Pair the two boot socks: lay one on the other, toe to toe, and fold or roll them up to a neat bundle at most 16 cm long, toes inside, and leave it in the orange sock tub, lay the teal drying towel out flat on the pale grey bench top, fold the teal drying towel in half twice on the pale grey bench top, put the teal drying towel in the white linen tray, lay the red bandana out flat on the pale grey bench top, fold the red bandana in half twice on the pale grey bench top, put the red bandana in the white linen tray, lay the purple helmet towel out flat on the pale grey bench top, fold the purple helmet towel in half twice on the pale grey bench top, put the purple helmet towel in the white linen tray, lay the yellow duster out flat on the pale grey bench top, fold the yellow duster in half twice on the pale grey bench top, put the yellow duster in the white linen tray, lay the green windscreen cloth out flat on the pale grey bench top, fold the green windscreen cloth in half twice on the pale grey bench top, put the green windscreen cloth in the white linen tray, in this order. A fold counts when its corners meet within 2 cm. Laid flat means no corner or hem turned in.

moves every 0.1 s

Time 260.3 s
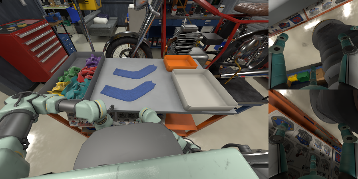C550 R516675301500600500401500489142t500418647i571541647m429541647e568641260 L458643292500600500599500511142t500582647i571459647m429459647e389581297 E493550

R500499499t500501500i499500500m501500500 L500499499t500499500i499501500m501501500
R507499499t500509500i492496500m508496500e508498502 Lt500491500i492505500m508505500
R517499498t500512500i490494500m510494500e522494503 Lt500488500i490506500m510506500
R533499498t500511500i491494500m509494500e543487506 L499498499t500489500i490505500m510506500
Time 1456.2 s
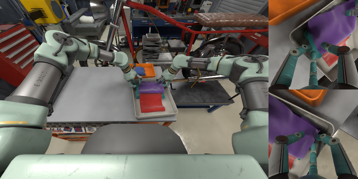C552 R554640373479597512598521501028t500465646i513508646m487508646e601554311 L500634365539592499592461504022t500534647i510494647m490494647e433541325 E500552

R503491498499500492500 L492495496e489506499
R504487498498499493500i501500501 L491494495e489504499
R504486497496499497500 L490494495e489504499
R503485497494499502500 L491494495e489505499
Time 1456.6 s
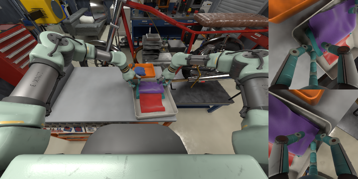C552 R556637373487599510599513501028t500465646i514508647m487508646e599550312 L498632364539592499592461504022t500534647i510494647m490494647e429542324 E500552

R502485497491498506500 L493494496e490506499
R501484498488498509500 L494496496e491507499
R500484497487497510500 L495496497e494505499
R499484497486497511500 L495497497e496504499
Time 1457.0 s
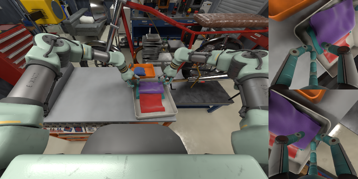C552 R556633372479598498598521501029t500465646i514508647m487508646e598551313 L496632363539592499592461504022t500534647i510494647m490494647e425543324 E500552

R498486497488497509500 L496496497
R498489497491497508500
R498493497 L498497498
hold
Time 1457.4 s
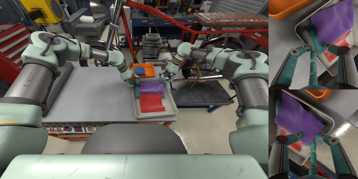C552 R556628371470595487595530501029t500465646i514508647m487508646e595553314 L495630363539592499592461504022t500534647i510494647m490494647e424541323 E500552

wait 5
R500499498
hold
hold
R500497498501497501500t500505500i512508499m487507500 L499496498502504499500t500497500i516490500m484490500
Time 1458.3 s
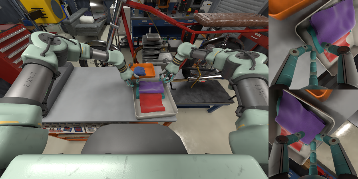C552 R556628371469594486595531501029t500465646i514508647m487508646e595553314 L495630363539592499592461504022t500534647i510494647m490494647e424542324 E500552

R500495497503492502500 L498494498504508499500t500501500i519489500m481489500
R500492496506487503500 L497491499506514498500t500501500
R499490495509482504500i505503500 L497489498507517498500i509495499
R498489494510480505500 L496488498508520498500
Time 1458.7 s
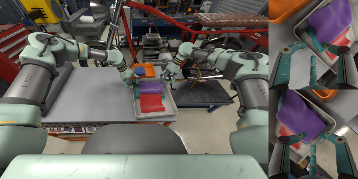C552 R556627370468594487593533514044t500469646i525515646m475515646e597553313 L495628363540591499591460491050t500534647i528484647m472484647e422542323 E500552

R498488493510478506500 L495487498509521498500
R498488493510478506500 L493487497509521498500
R497488492510478506500 L492487497509521497500
R497489492510479506500 L491487497509521497500
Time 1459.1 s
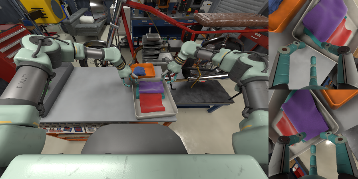C552 R556624369465593489584536540044t500469646i526515646m474515646e602553310 L493625363542591498585460466052t500534647i529483646m471483647e417543322 E500552

R496489492510479506500 L491487497509522497500
R496490491510479506500 L489488496509522498500
R495490490510478506500 L489489496509522498500
R496490490510478506500 L488489496508521498500
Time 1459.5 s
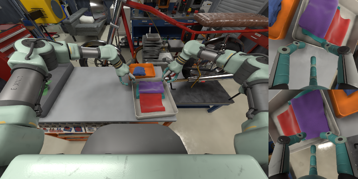C552 R555621366461592491569535563044t500469646i526515646m474515646e606554307 L490621362544590496573462443052t500534647i529483646m471483647e413545321 E500552

R496489490510478506500 L488489496508521498500
R496490490510478505500 L487489496508521498500
R495490490510479505500 L486490495509521497500
R495490490510479506500 L485491495509521497500
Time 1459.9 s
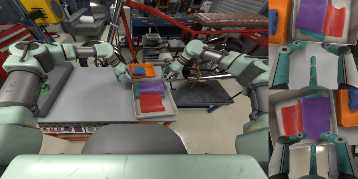C552 R554618364458590492549531582044t500469646i526515646m474515646e609555305 L486618361545589494556467424052t500534647i529483646m471483647e408547319 E500552

R494490489510479506500 L484491495509521498500
R494489489511481505500 L484490495509521500500
R493489488511484503500 L484490493510521502500
R492489487511487502500 L482490491512521503500
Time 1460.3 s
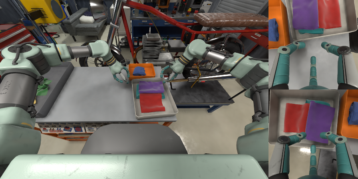C552 R552615361455589493528522593044t500469646i526515646m474515646e612556302 L481615360545589493535475410052t500534647i529483646m471483647e404548317 E500552

R491489485510489502500 L478490489513520504500e485492492
R489489484510490502500 L473490487514520505500
R488489483510490501500 L470489486513519505500
R486489482511490501500 L467490485513520506500
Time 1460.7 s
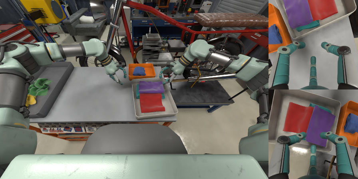C552 R549612356454589497516511598044t500469646i526515646m474515646e615556299 L473613357539592497515491402052t500534647i529483646m471483647e397545314 E500552

R485489482511490501500 L466490484513520506500
R485490482511490501500 L465491484514520506500
R486490482511490501500 L464492483514520505500
R486490482510490501500 L463493483513520506500
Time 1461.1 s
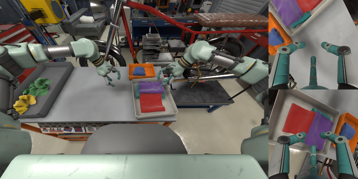C552 R544609351453588503505499600044t500469646i526515646m474515646e618556296 L462610353533594504492506401052t500534647i529483646m471483647e387543307 E500552

R486491482510490501500 L462494483513520506500
R486491483511489501500 L463493483512520507500
R487492484512489501500 L463493484511520508500
R488493485513487500500 L464493486509520510500
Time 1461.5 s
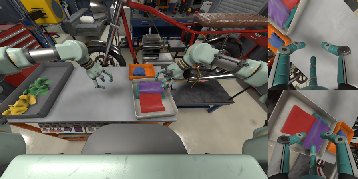C552 R541607347452587508495488599044t500469646i526515646m474515646e621557294 L451609349529595509472518406052t500534647i529483646m471483647e378544299 E500552

R488493485513486500500 L464493487507520511500
R488493485514485500500 L463494487507520512500
R488493485514486500500 L462494486506520512500
R488494484514486500500 L462494485507520513500
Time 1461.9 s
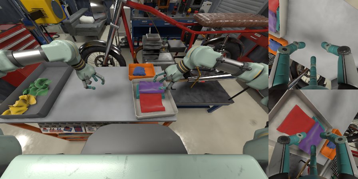C552 R536605342450585514478472593044t500469646i526515646m474515646e622558292 L437607344518597513447521418052t500534647i529483646m471483647e372543292 E500552

R488494484514486499500 L462494484506520513500
R488495485514485499500 L462495484507520513500
R489495487514485499500 L462495485506519512500
R490496490512488499500 L467495488505517510500
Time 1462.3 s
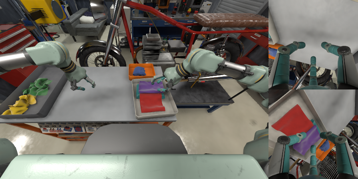C552 R533604338448584518465460585044t500469646i526515646m474515646e623559291 L426605341509598517429518432052t500534647i529483646m471483647e366543284 E500552

R493496492509491500500 L474496491504513508500
R496498495505495500500 L484497495
R498498497
R500499499501499500500
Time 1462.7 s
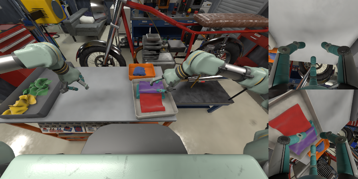C552 R531603336447582521456452576044t500469646i526515646m474515646e623560291 L418604338504598521419515443052t500534647i529483646m471483647e363544279 E500552

L500499499500500501500
hold
hold
hold
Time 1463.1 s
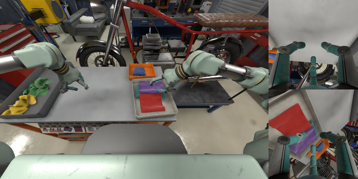C552 R530603336447582521456452576044t500469646i526515646m474515646e623560291 L418604338503598521419514443052t500534647i529483646m471483647e363544279 E500552

hold
L501499499
L502499499
hold
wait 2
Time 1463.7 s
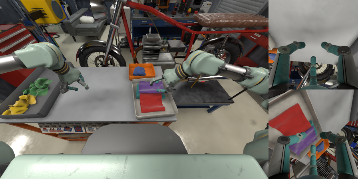C552 R531603336447582521456452576044t500469646i526515646m474515646e623560291 L418604338503598521419514443052t500534647i529483646m471483647e363544279 E500552

L500498499
hold
B500502500
B500510500
B501521500
B501532499
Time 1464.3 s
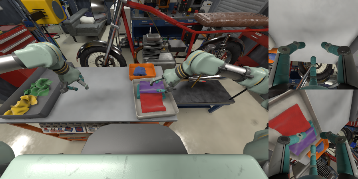C552 R530603336446582521456451576044t500469646i526515646m474515646e621560291 L417604338502598521419514443052t500534647i529483646m471483647e361544279 E500552

B502542499
B502551500
B502558500
B502562499
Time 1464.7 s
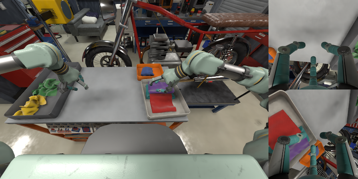C552 R530603336447582521456452576044t500469646i526515646m474515646e622560291 L417604338503598520419514443052t500534647i529483646m471483647e363544279 E500552

B502564499
B502565499
B502564500
B502560499
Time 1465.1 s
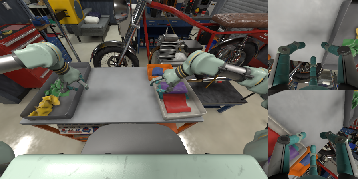C552 R531603336447582521456452576044t500469646i526515646m474515646e623560291 L418604338503598521419514443052t500534647i529483646m471483647e363544279 E500552

B502554500
B502546499
B502537500
B501527500
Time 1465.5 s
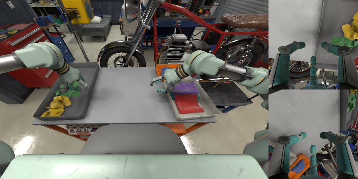C552 R531603336447582521456452576044t500469646i526515646m474515646e626560290 L419605338503598521419515443052t500534647i529483646m471483647e366543280 E500552

B500516500
hold
hold
hold
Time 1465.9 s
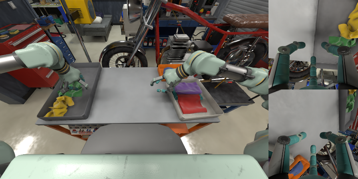C552 R531603336447582521456452576044t500469646i526515646m474515646e625560290 L419604338503598521419514444052t500534647i529483646m471483647e364543280 E500552

hold
hold
hold
hold
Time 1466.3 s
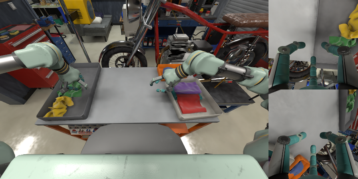C552 R530603336447582521456452576044t500469646i526515646m474515646e623560291 L418604338503598520419514443052t500534647i529483646m471483647e363544279 E500552

hold
hold
hold
hold
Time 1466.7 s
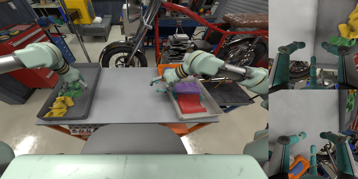C552 R530603336447582521456452576044t500469646i526515646m474515646e623560291 L418604338503598521419514443052t500534647i529483646m471483647e363544279 E500552

hold
hold
L499500498501496500500t500495500i496502500m505503500
R500498499500501501500 L498501496501491500500
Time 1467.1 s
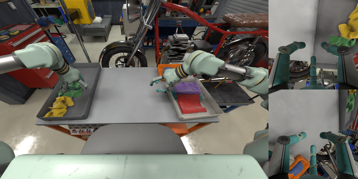C552 R531603336447582521456452576044t500469646i526515646m474515646e623560291 L418604338502598521420514442048t500532647i528484646m473484647e363544279 E500552

R500498499499501502500 L496504494502485499500t500495500i496502500m505503500
R500497499499501503500 L495505493502481499500t500496500i496502500m503502500
R500498499498501503500 L493507492503478499500t500497499i497502499m504502498
R500498499499501503500 L492508491503476499500t500492497i490506496m511506495
